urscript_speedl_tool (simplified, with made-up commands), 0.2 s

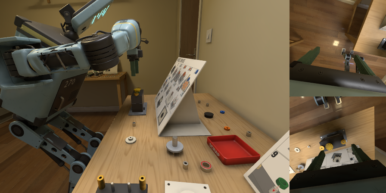R -56 96 732, 0 100 0, 12 0 99, 85. L -63 49 1124, 0 100 0, -5 0 -100, 110. Base. Camera 297, -1 30 95, 100 5 0

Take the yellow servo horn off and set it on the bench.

right: speedl(in_tool([-0.003, -0.013, 0.014, 0.00, -0.01, 0.46]), a=5)
right: rq_move(58)
left: speedl(in_tool([0.000, 0.000, 0.000, 0.00, 0.00, 0.00]), a=5)
left: rq_move(0)
set_base([0.000, 0.000, 0.00])
